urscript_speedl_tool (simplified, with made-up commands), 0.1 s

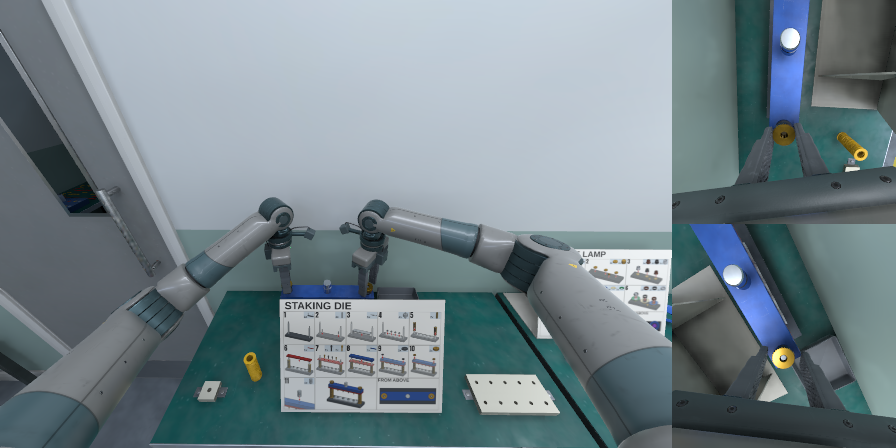R 101 569 508, 1 100 0, 60 -1 80, 51. L -156 564 510, -1 100 -1, 20 -1 -98, 33. Base. Camera 1550, 0 55 84, 100 0 0

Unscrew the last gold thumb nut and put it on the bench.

right: speedl(in_tool([-0.002, -0.003, 0.000, -0.02, 0.02, 1.11]), a=5)
right: rq_move(153)
left: speedl(in_tool([0.000, 0.000, 0.000, 0.00, 0.00, 0.00]), a=5)
left: rq_move(208)
set_base([0.000, 0.000, 0.00])
